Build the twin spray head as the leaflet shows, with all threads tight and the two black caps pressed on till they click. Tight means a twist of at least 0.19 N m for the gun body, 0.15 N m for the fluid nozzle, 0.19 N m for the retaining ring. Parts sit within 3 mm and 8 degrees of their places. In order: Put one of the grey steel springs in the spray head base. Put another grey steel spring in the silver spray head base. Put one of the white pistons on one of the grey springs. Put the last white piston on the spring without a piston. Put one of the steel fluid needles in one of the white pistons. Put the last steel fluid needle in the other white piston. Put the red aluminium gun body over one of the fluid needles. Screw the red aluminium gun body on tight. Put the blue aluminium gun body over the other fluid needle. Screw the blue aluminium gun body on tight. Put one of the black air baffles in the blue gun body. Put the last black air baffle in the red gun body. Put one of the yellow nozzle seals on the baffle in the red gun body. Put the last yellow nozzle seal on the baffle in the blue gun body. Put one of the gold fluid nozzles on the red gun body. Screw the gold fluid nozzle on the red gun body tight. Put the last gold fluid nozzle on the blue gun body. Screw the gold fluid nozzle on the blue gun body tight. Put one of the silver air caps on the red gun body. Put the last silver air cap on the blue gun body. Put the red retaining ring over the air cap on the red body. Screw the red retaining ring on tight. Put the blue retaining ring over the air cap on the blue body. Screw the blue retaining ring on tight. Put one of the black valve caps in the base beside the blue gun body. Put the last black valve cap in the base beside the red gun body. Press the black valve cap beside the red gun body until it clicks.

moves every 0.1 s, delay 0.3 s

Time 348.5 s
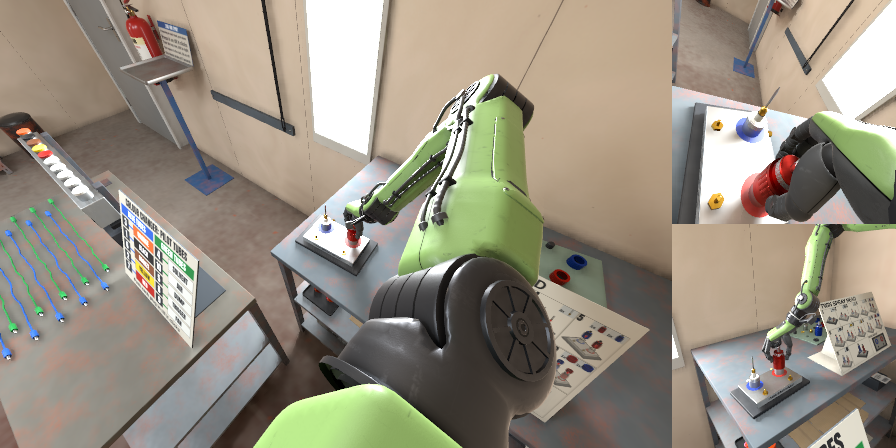C550 R516664380500600499465501594039t515518624i524573625m506573625r490542556e559551344 E448550

Rt500496500i499504500r500499505
Rr500499506
Rr500499505
R500499500500496500500
R500499500500489500500r500500502
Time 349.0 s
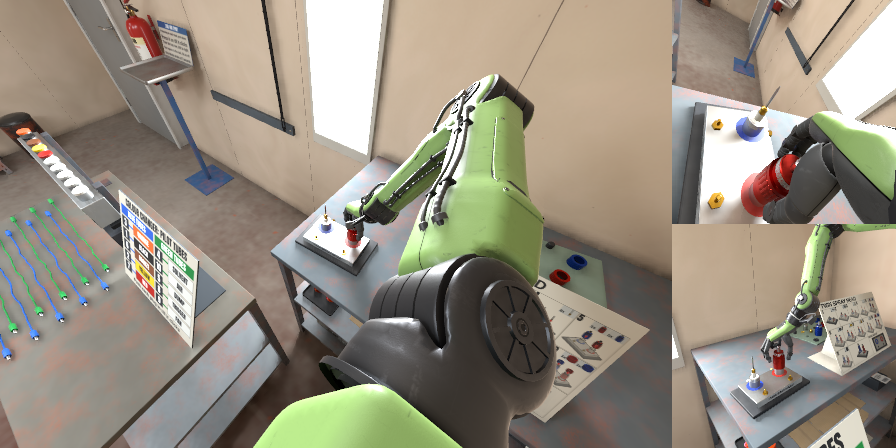C550 R516664380500600499465501594054t515511624i524581625m506582625r490541561e559551344 E448550

R500500499500484501500m501500501
R501501499500482501500
R500502500500481500500
R499501500501481500500
R498500500500482500500
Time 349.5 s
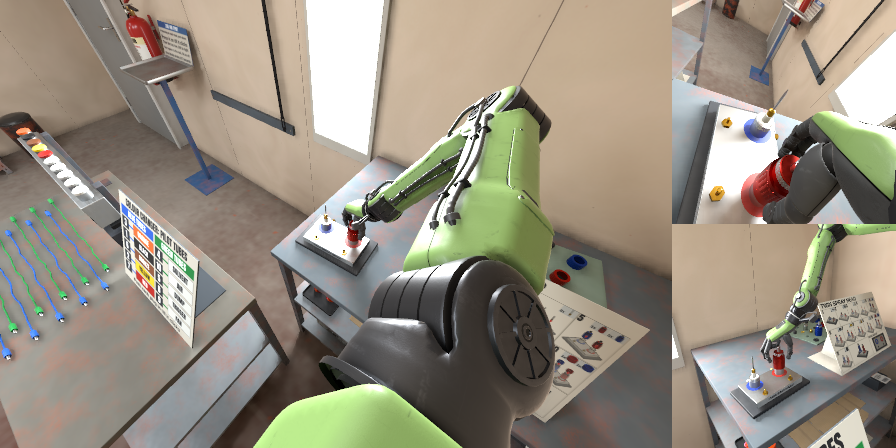C550 R516664380500600499450501587055t515511624i523581625m506582625r490540566e565554341 E448550

R499499500500482500500
R500498500500482500500
R500497500500482501500
R500497500500486500500
R500498500500493500500
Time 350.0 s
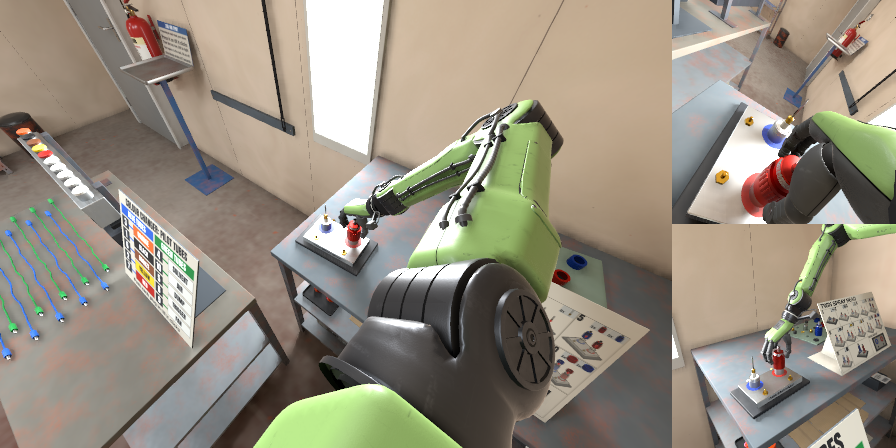C550 R515664380500600499424501565055t515511624i523581625m507582626r490540566e570557338 E448550

hold
hold
Rt500504500i500496501m500495500
Rt500505500i500495501m500494500
Rt500505500i500495500m500494500
Rt500505500i500494500m500494500
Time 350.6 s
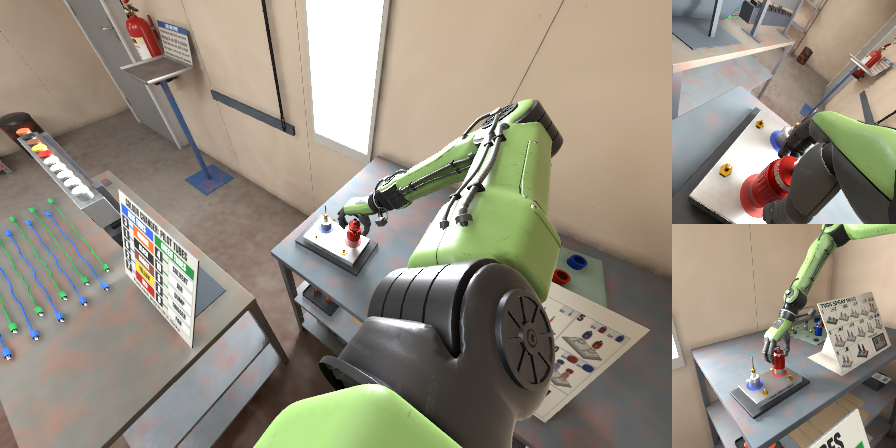C550 R515663380500600499415501552055t515511624i523581625m507582626r490540566e570557338 E448550

Rt500504500i500494500m500494500
Rt500504500i500495500m500494500
Rt501500500i500499500m500498500
Rt501507499i500496499m500496498r500500499
Rt501515497i499493498m499493497r500500497
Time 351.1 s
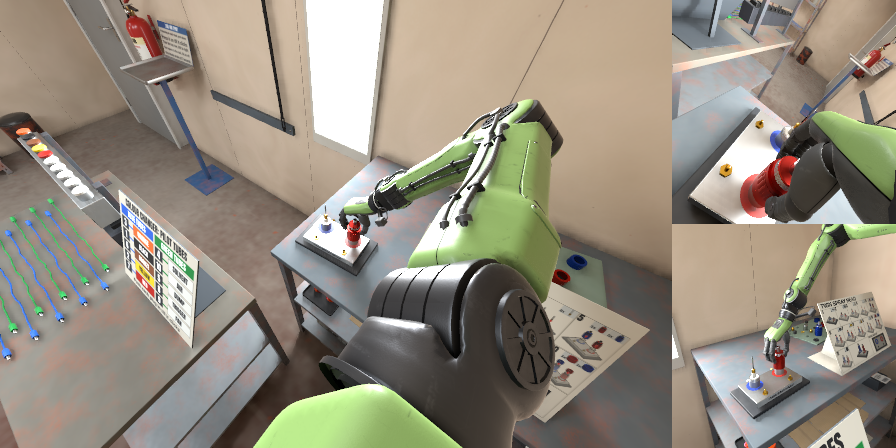C550 R515663380500600499415501552040t515518625i523573626m507573626r490540566e570557338 E448550

Rt501520496i499490498m499490497
Rt501518496r500500497
Rt502519496i499490498m500489497r500500497
R500500500500501500500
R500501500500506500500r500500497
R500503499500512500500
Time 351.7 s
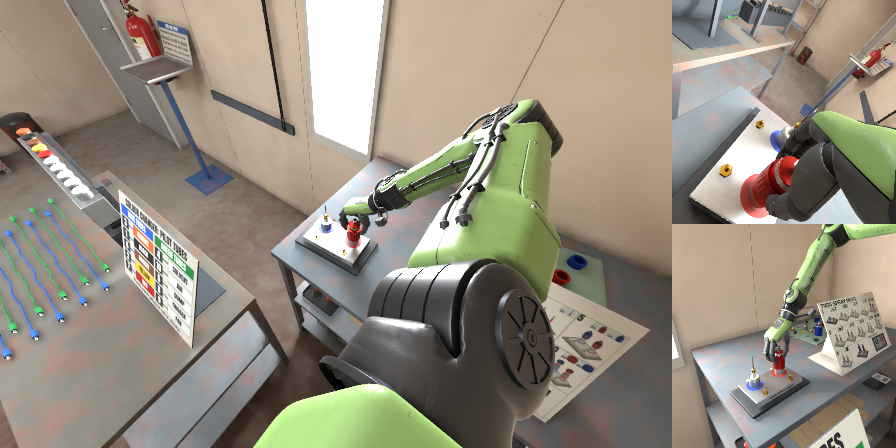C550 R515663380500600499415501552037t515520624i524571625m506571626r490540563e570557338 E448550

R500503499500515500500r500501497
R500503499500515500500
R501503499500515500500
R501503499500516500500m500490497r500501499
R501502499500516500500
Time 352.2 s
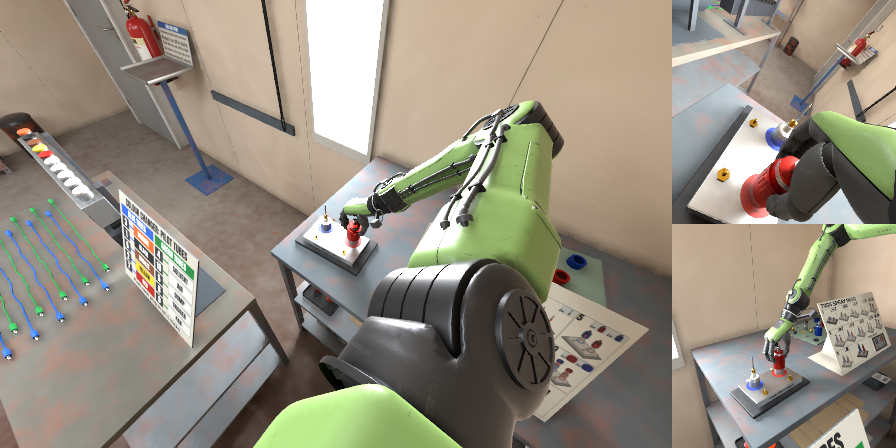C550 R515663380500600499423500563036t514520624i524571625m506571626r490541558e570558338 E448550

R501502499499515500500
R501501499499515500500r500501499
R501501499499516500500
R501501499500516499500
R501502499500515499500
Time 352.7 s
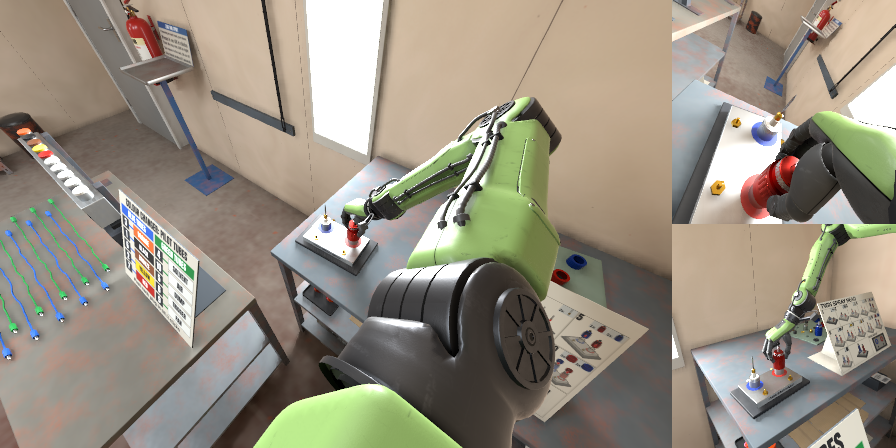C550 R515663380499600499442500582036t514519624i524571625m507571625r490542557e569556339 E448550

R500502499500510500500
Rt503515498i499493499m500493498
Rt501505500i500498500m500497500
Rt500499500i500501500m500501500
Rt500498500i500502500m500502500
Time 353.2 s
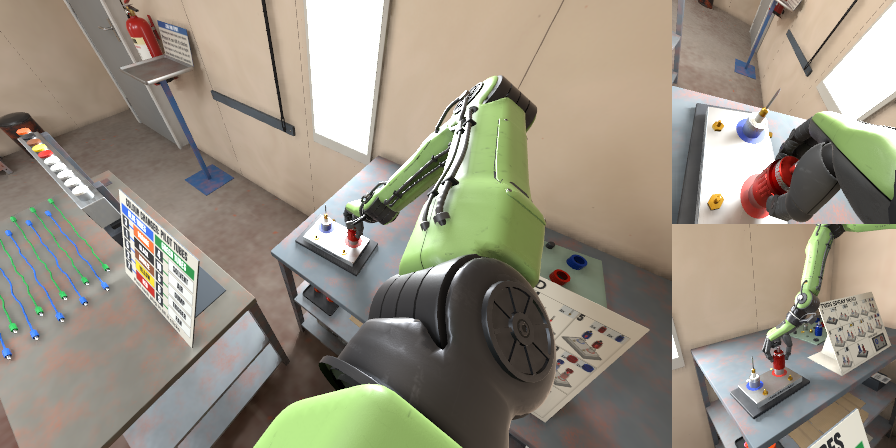C550 R516663380500600499464501593036t514519624i524571625m507571625r490543556e560551344 E448550

Rt500497500i500503500m500503500
Rt500496500i500504500m500504500
Rt501494500i500508500m500509500r500498504
Rt501496500m500507500r500499505
Rr500499506
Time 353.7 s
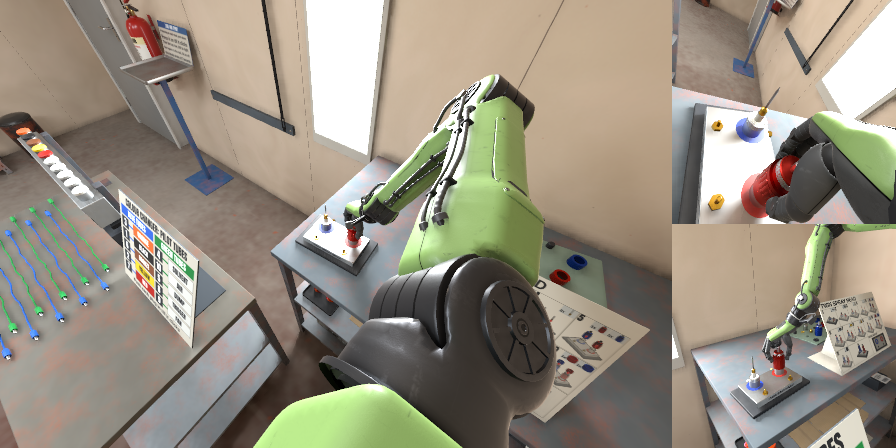C550 R516664380499600499465501594042t514517624i524573625m507574626r490543556e559551344 E448550

R500500500r500499506
R500500500500498500500i499501500
R500499500500492500500r500499503
R500499500500486500500
R500500500500483500500
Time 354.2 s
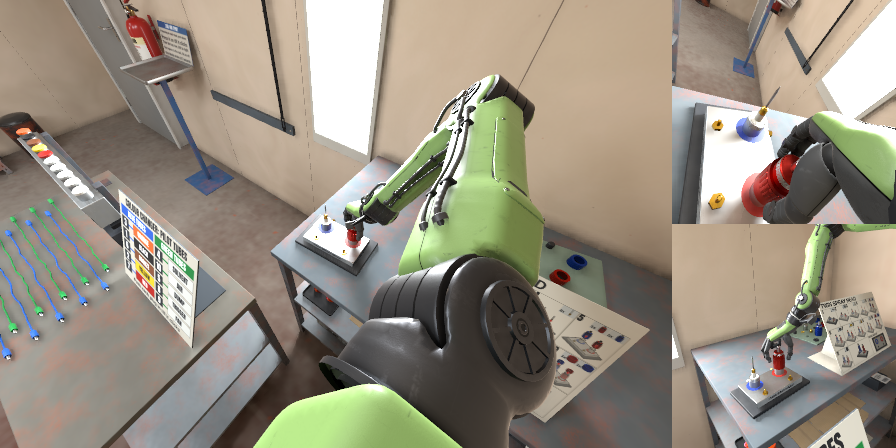C550 R516664380500600499465501594055t515512624i524581625m507582626r490541563e559551344 E448550

R500501500500482500500
R500502500500481501500
R499501500501481501500
R500500500501482500500
R500499500500482500500
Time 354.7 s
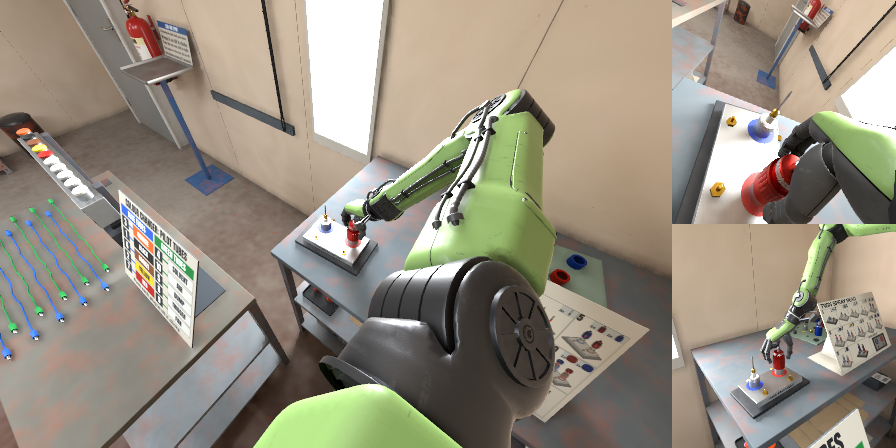C550 R515664380500600499444501583055t515512624i523582625m507582626r490540566e567555340 E448550

R500498500500482500500
R499497500500483500500
R500498500500489500500
hold
hold
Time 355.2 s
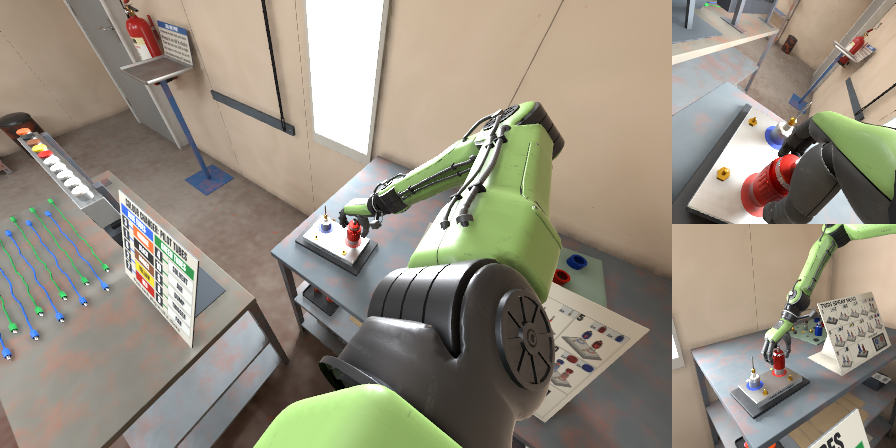C550 R516664380500600499420500560055t515512624i523582625m507582626r490540566e571558338 E448550

hold
Rt500505500i500495500m500494500
hold
Rt500505500i500495500m500494500
Rt500504500i500495500m500494500
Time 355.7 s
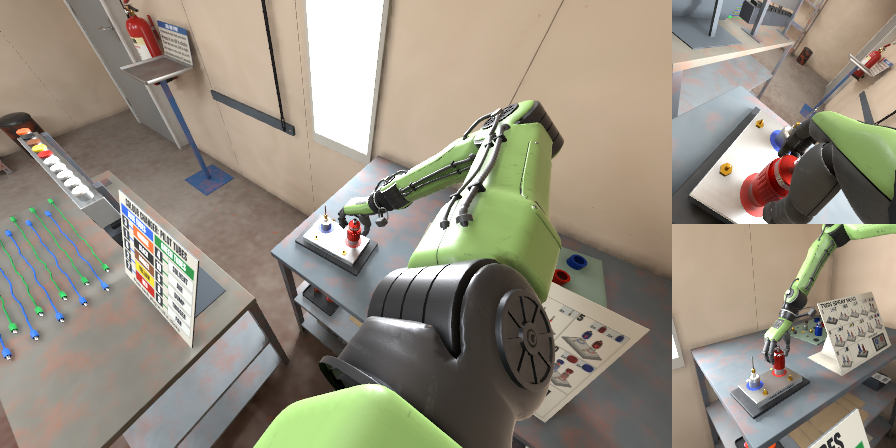C550 R516663380500600499415500552055t515512624i523582625m507582626r490540566e570558338 E448550

Rt500504500i500495500m500494500
Rt500504500i500495500m500494500
Rt501500500i500499500m500498499
Rt501507499i500497499m499495498
R500500499t501515497i500494498m499492497r500500497
